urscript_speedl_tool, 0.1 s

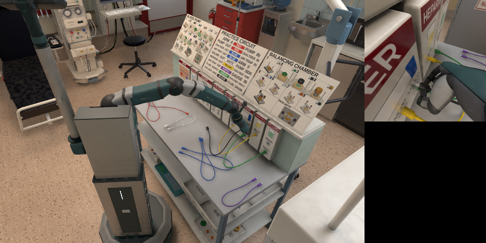R 384 1000 1129, 17 77 61, 49 47 -73, 4, tips 17 32 107, 19 58 108, 6 45 62. Base. Camera 1978, 0 64 77, 100 0 0

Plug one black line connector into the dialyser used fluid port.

speedl(in_tool([0.011, -0.014, -0.005, 0.00, 0.00, 0.00]), a=5)
rq_move(255)
set_thumb([0.000, 0.000, 0.000])
set_index([0.000, 0.000, 0.000])
set_middle([0.000, 0.000, 0.000])
set_base([0.000, 0.000, 0.00])
